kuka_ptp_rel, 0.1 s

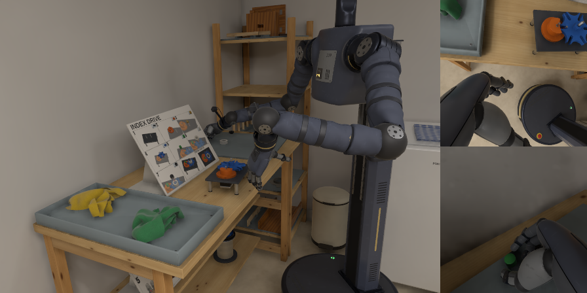R joints -3 40 2 78 -5 -38 118, 531 -589 875, 71 7 -70, 9 -100 0, 19, tips 15 23 124, 15 71 125, 6 43 74, -10 40 66, -21 39 60. L joints 25 45 -20 96 78 -101 25, 424 264 999, -68 -35 -64, -73 27 63, 96, tips 15 12 123, 21 -106 124, 4 -106 125, -13 -107 122, -28 -104 102. Torso joints 827. Base. Camera 749 1161 1375, -17 -94 -30, -98 19 -5

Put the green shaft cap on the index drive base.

R: PTP_REL {A1 0.13, A2 -0.01, A3 -0.05, A4 -0.15, A5 0.01, A6 0.05, A7 -0.04}
R: GRIP(17.9)
R: SET_thumb({thumb_x -0.1, thumb_y 2.1, thumb_z 0.0})
R: SET_index({index_x -0.4, index_y -1.2, index_z 0.1})
